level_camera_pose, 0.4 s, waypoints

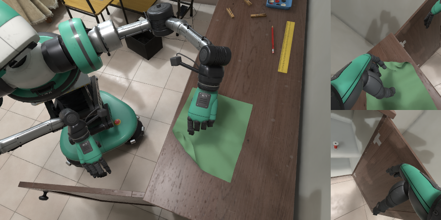R -309 753 205, 0 100 0, 42 0 -91, 96, tips 15 -12 123, 21 106 124, 4 106 125, -13 107 122, -28 104 102. L 48 582 269, 1 100 0, 33 0 94, 38, tips 15 -11 124, 15 -83 125, 7 -44 74, -10 -40 66, -21 -39 60. Camera 1454, -7 88 48, 100 8 0
R423688301500600500542500409096t500500500i500500500m500500500r500500500l500500500 L512646317501600500533500594038t500500500i500500500m500500500r500500500l500500500

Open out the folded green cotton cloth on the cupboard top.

L508646313500600499557501582038l500500499
